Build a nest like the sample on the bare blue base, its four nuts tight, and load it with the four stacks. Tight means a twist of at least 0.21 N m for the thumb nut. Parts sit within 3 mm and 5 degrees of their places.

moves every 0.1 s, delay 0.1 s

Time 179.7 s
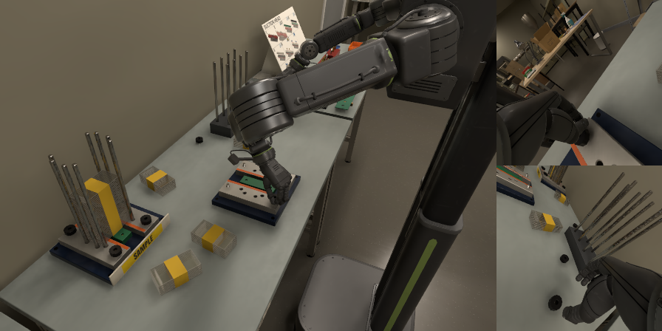C537 R539650563500600500403500475045t513511605i517569605m503569605r489569602l477571591e625569570 L522659420501600500427501568000t521458599i517457603m508451604r491464547l482465543e510569383

Lt495482489
Lt496483490i495513494m496517492
Lt495492496i499505498m499509496r500500501l500500501
Lt492513503i501489501m500494499r500501503l501501504
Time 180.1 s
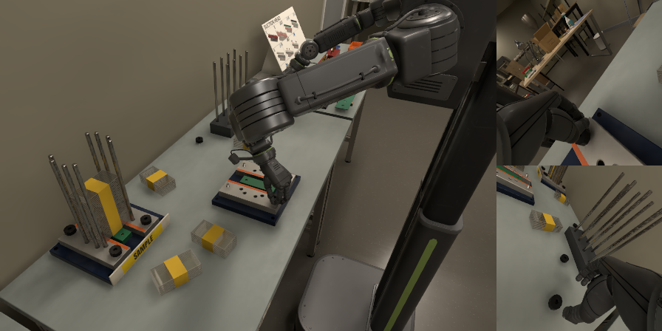C537 R539650563500600500403500475045t513511605i517569605m503569605r489569602l477571591e625569570 L522659421501600500427501568000t522458600i518457604m506451605r491464547l482465543e510569383

L501499508t490528505i502481501m499485500r500503506l501503505
Lt489533505i502479501m499484500r500502507l501502505
Lt487538505i500486500m499487500
Lt486541503m499495500l500499502
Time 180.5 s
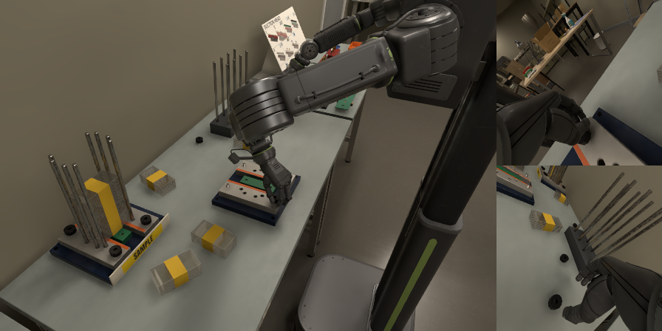C537 R539650563500600500403500475045t513511605i517569605m503569605r489569602l477571591e625569570 L522659421501600500427501568010t524462599i521440605m506438605r492467553l482468548e510569383

Lt484542501r500500501l500500501
Lt483543501l500500501
Lt482532496
Lt499495501
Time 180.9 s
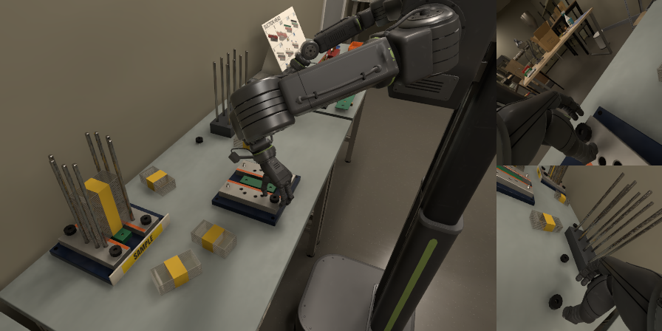C537 R539650563500600500403500475045t513511605i517569605m503569605r489569602l477571591e625569570 L522659422501600501427500568054t511500603i520434605m505433605r492466555l482468550e510569383

Lt505484503
Lt507483503
Lt504489501
hold
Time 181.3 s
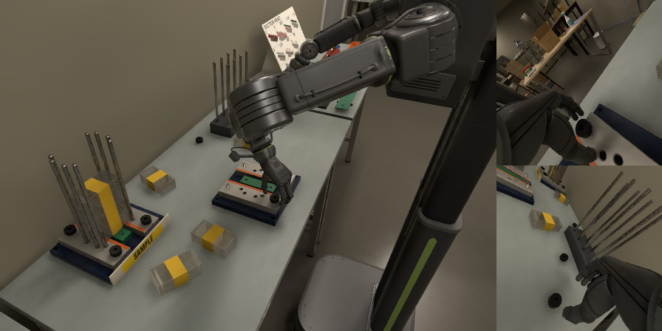C537 R539650564500600500403500475045t513511605i517569605m503569605r489569602l477571591e625569570 L522659423501600501427500568048t511494604i520434605m505433605r492466555l482468550e510569383

hold
hold
hold
hold
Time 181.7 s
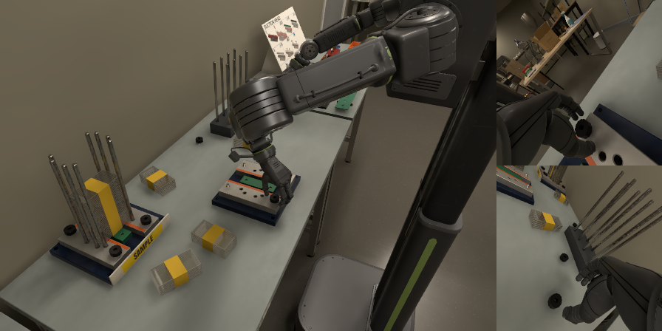C537 R539650564500600500403500475045t513511605i517569605m503569605r489569602l477571591e625569570 L522659423501600501427500568043t512489605i520434605m505433605r492466555l482468550e510569383

hold
hold
hold
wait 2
L501498500
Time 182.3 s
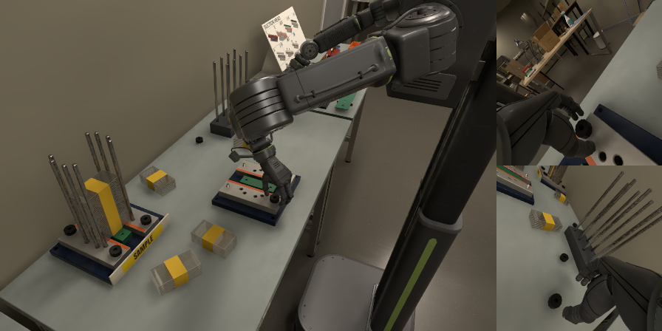C537 R539650564500600500403500475045t513511605i517569605m503569605r489569602l477571591e625569570 L522659423501600501427500568043t512489605i520434605m505433605r492466555l482468550e510569383

Le498495505
hold
L500499500
hold
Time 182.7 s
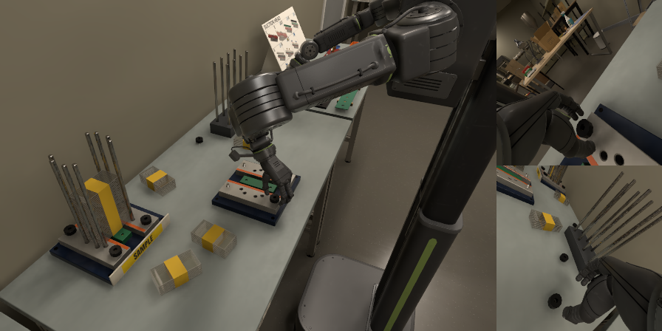C537 R539650564500600500403500475045t513511605i517569605m503569605r489569602l477571591e625569570 L522658423501600501427500568043t512489605i520434605m505433605r492466555l482468550e509568384

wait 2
Lt500496500i500504500m500504500
hold
Lt500496500i500504500m500504500
Lt500496500i500504500m501504500
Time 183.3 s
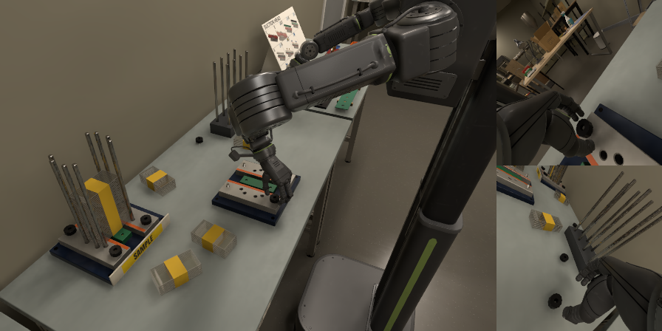C537 R539650564500600500403500475045t513511605i517569605m503569605r489569602l477571591e625569570 L522658423501600501427500568037t512486605i520437605m505436605r492466555l482468550e509568384

Lt500496500i500504500m501504500
Lt500496500i500504500m500504500
Lt500495500i500504500m500504500
Lt500495500i500504500m500504500
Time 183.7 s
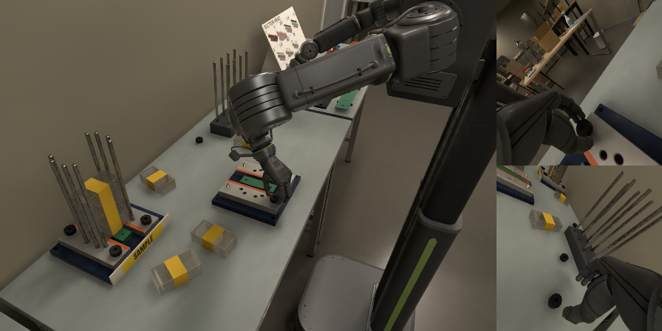C537 R539650564500600500403500475045t513511605i517569605m503569605r489569602l477571591e625569570 L522658423501600501427500568028t512482605i520441605m506441605r492466555l482468550e509568384

Lt500495500i500504500m500504500
Lt500499499i500499500m499500500
Lt501486496i499505499m500505498r500500499l500500499
Lt503473490i499512496m499511495r500500498l500500498
Lt504466485i498517494m500516493r500500497
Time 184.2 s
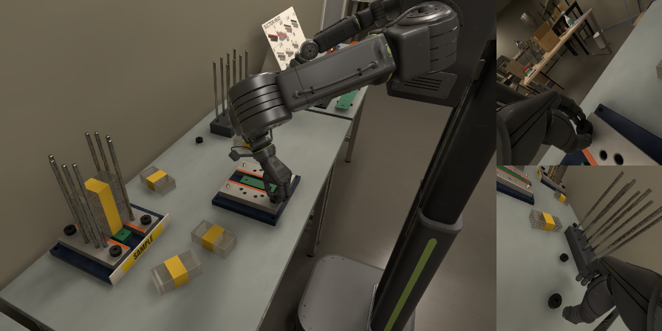C537 R539650564500600500403500475045t513511605i517569605m503569605r489569602l477571591e625569570 L522658423501600501427500568022t513478604i520444605m505444605r492466555l482468549e509568384

Ll501500498
Li497517494m500516493r500500498l501499498
Lr500500498
Li498517494r500500498l500500498
Lr500500498l500500498
hold
Lr500499498l500499498
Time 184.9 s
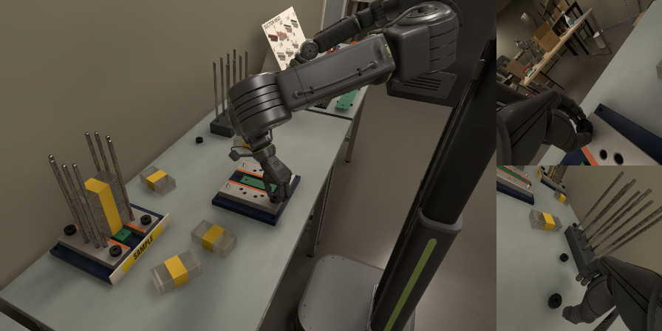C537 R539650564500600500403500475045t513511605i517569605m503569605r489569602l477571591e625568570 L522658423501600501427500568020t513477604i520445605m506444605r492466550l483467545e509568384

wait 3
Lt503467485r500499499l500499499
hold
L501499498500505500500e497497506
L501499499500516500500e493490517
L501499498500522500500r500499499e492487523
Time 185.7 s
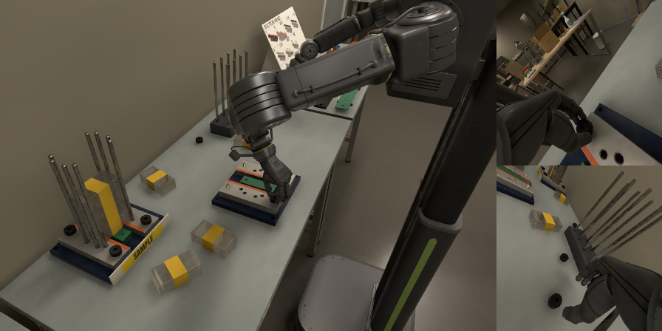C537 R539650564500600500403500475045t513511605i517569605m503569605r489569602l477571591e625569570 L522658423501600501429500570020t513477604i521445605m506445604r492465548l482465543e509568385

L501499498500517500500
hold
L500499498500503500500
hold
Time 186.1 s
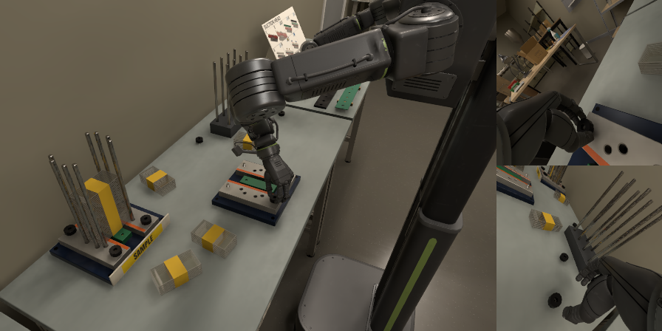C537 R539650564500600500403500475045t513511605i517569605m503569605r489569602l477571591e625569570 L523658424501600501442500581020t517477604i520445605m506445604r492464547l482465543e507565390

hold
Lt498466484m499514494
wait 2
L500500499500512500500e497493514
L500500499500521500500t497467484e495487525
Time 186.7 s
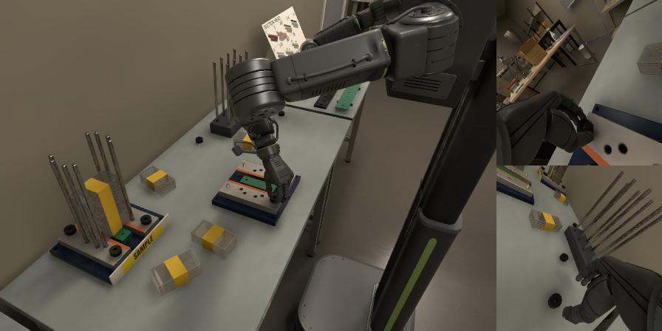C537 R539650564500600500403500475045t513511605i517569605m503569605r489569602l477571591e625569570 L523658423501600501442500582019t516477604i520445605m506445605r492464547l482465543e507564390

L500499499500521500500e495487524
hold
Lt493467485
hold
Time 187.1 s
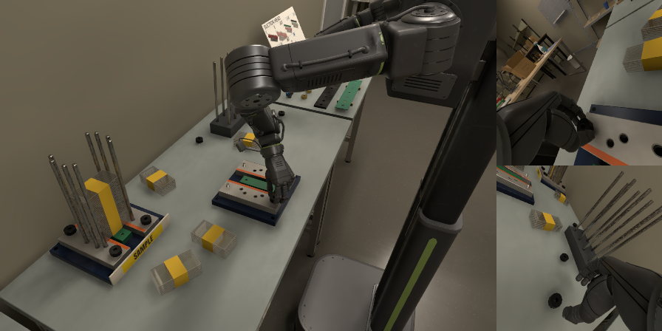C537 R539650564500600500403500475045t513511605i517569605m503569605r489569602l477571591e625569570 L523658424501600501460500592019t519476604i520444605m505446605r492464547l482465543e506561397

hold
Lt492468485
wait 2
Lt496483495i499509498m500508497
Lt501500500i500501500m500501500
Lt500501500i500499500m500499500
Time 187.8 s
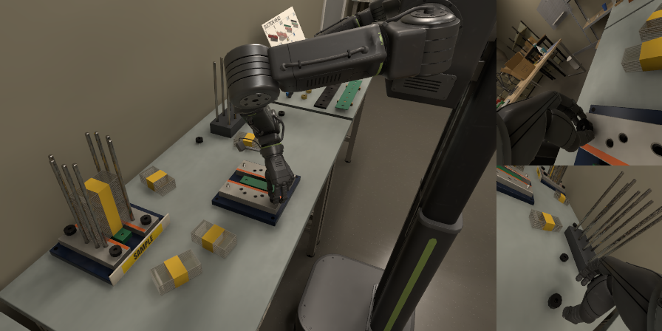C537 R539650564500600500403500475045t513511605i517569605m503569605r489569602l477571591e625569570 L522658423501600500460500592019t518477604i521444605m504445605r492464547l482465543e506561397

L500500499t499501500i500498500m500498500
Lt499501500i500498500m500498500
Lt499502500i500497500m500497500
Lt497509500i500492500m500491500r500501503l500500502
Lt496510500i499492500m501489500l500501502
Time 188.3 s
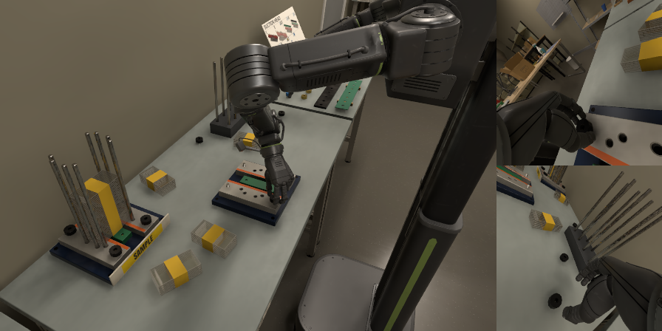C537 R539650564500600500403500475045t513511605i517569605m503569605r489569602l477571591e625569570 L522658423501600501461500592025t519479605i521441605m504442605r492464547l482465543e506561397

Lt496507500m501493500r500502506l500502505
Lt497503500l500501503
Lt498501500r500500503
Lt498500500r500500503l500500503
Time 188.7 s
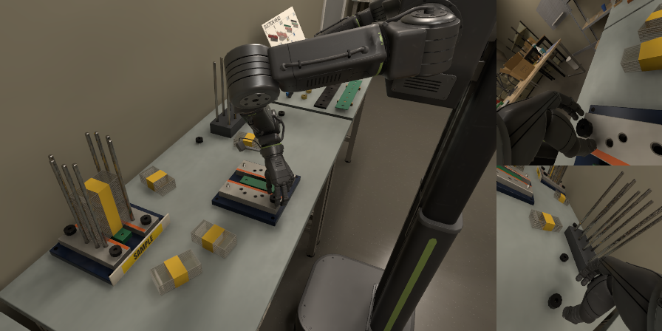C537 R539650564500600500403500475045t513511605i517569605m503569605r489569602l477571591e625569570 L522658423501600501461500592042t514488605i520434605m505433605r492466552l482467547e506561397

hold
hold
hold
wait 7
L501500499500490501500
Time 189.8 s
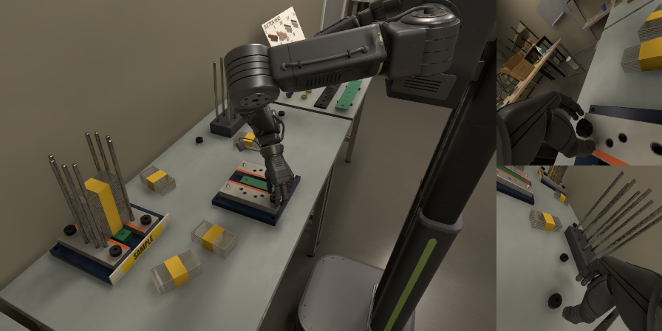C537 R539650564500600500403500475045t513511605i517569605m503569605r489569602l477571591e625569570 L522658423501600501461500592042t513488605i520434605m505433605r492466555l482467550e506561397

L501500499500479501500
L501500499500464500500
L500499499500452500500
L501499498500445500500
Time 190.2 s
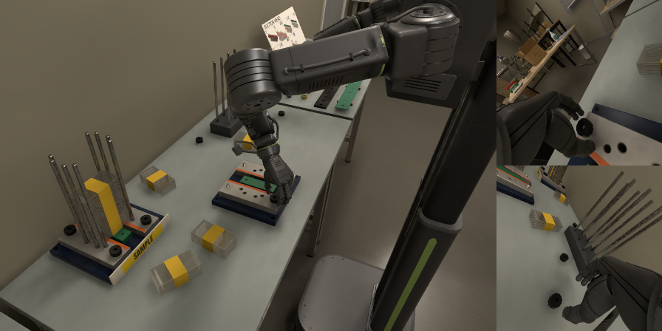C537 R539650564500600500403500475045t513511605i517569605m503569605r489569602l477571591e625569570 L522658424500600500437500578042t513488605i520433605m505433605r492466555l482467550e506562394

L500499498500444500500e508502463
L500500498501451500500e508501467
L500500499501461500500
L500500500501471500500
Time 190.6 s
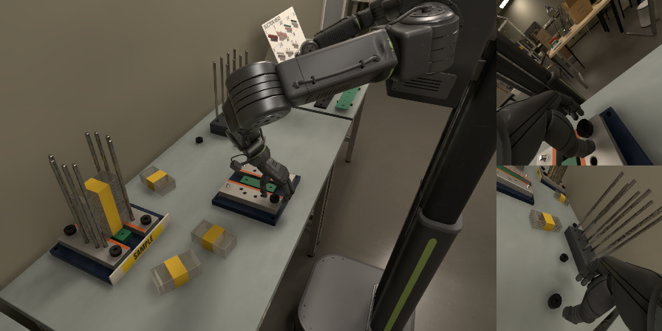C537 R539650564500600500403500475045t513511605i517569605m503569605r489569602l477571591e625569570 L522658423500600500404500526042t513488605i520433605m505433605r492466555l482467550e508563382

L501499502500479500500
L501499502500487500500
L501499501
hold
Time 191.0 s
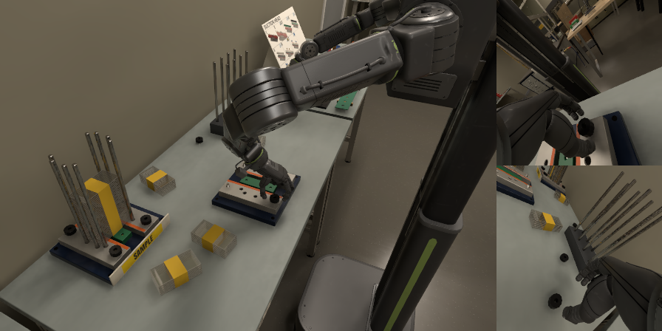C537 R539650564500600500403500475045t513511605i517569605m503569605r489569602l477571591e625569570 L522658424500600500400500502042t513488605i520433605m505433605r492466555l482467550e510563376

hold
Lt500497500i500503500m500503500
Lt500495500i500505500m500505500
Lt500495500i500505500m500505500
Lt500495500i500505500m500505500
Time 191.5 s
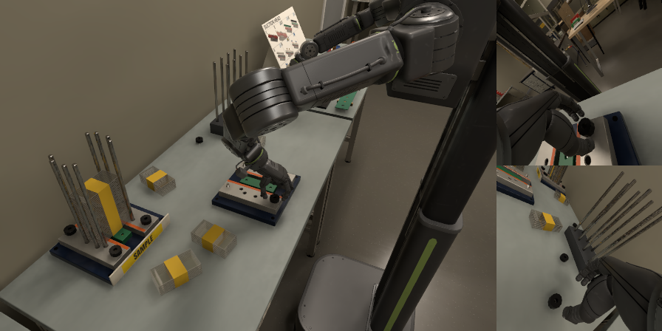C537 R539650564500600500403500475045t513511605i517569605m503569605r489569602l477571591e625569570 L522658424500600500400500502036t513485605i520437605m505436605r492466555l482467550e510563376

Lt500495500i500505500m500505500
Lt500496500i500505500m500505500
Lt500496500i500506500m500505500
Lt500495500i500504500m500505500
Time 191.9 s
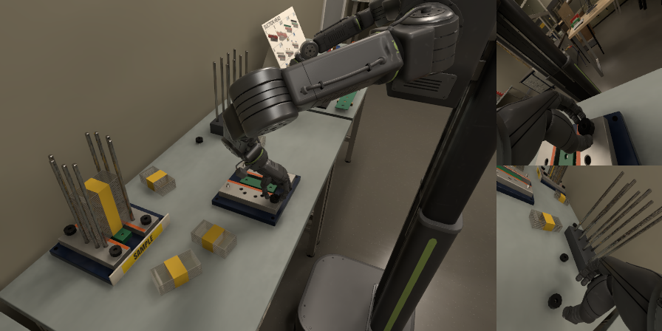C537 R539650564500600500403500475045t513511605i517569605m503569605r489569602l477571591e625569570 L522658424500600500400500502025t513480605i520442606m505442605r492466555l482467550e510563376

Lt500499500i500501500m500505500
Lm500505500
Lt501486496i499509497m500505497r500500499
Lt502475492i498515496m499510495r500500497l500500498
Lt503473490i498515495m499511494l501500498
hold
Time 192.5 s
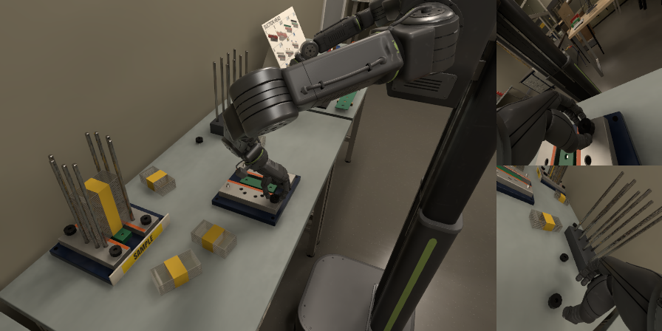C537 R539650564500600500403500475045t513511605i517569605m503569605r489569602l477571591e625569570 L522658424500600500400500502020t512478604i520444606m505446605r492466554l482467549e510563376

L501499499500501500500i498516495m500510496r500500498l501499498
L501500499500506500500r500500498l500500498
L501500499500512500500r500500498l500500498
L501500498500516500500t503472489i497517494m500512495r500500498l500500498
